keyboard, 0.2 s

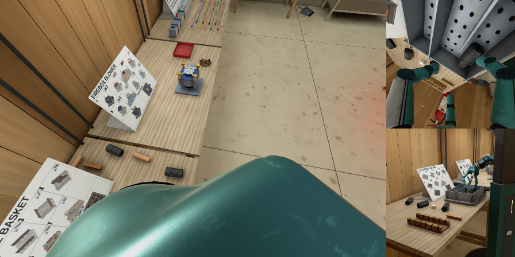R -198 704 -132, -29 85 -44, 94 17 -28, 94, tips 0 -35 152, 57 33 152, -57 33 152. Base. Camera 849, 0 86 52, 100 0 0

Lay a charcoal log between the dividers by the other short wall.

> a6 r1 s9 i1 q1 x1
